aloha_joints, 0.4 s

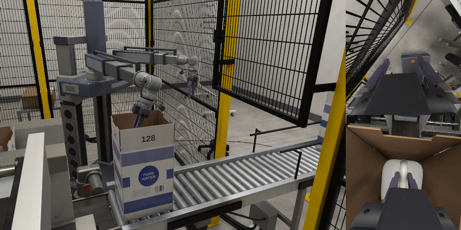R joints 35 157 157 -22 -94 101, 570 -642 973, -27 -26 -93, -68 73 0, 23. L joints 0 61 69 0 -90 0, 581 170 957, 0 0 -100, 0 -100 0, 80. Torso joints 705. Camera 1085 -1537 1429, -33 88 -33, 93 36 2
[0.001, 0.061, 0.069, 0.000, -1.571, -0.001, 1.00, 0.611, 0.157, 0.157, -0.378, -1.645, 1.768, 0.29, 0.705]

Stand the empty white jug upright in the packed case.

[0.001, 0.061, 0.069, -0.001, -1.571, -0.001, 1.00, 0.618, 0.157, 0.157, -0.360, -1.645, 1.761, 0.24, 0.704]
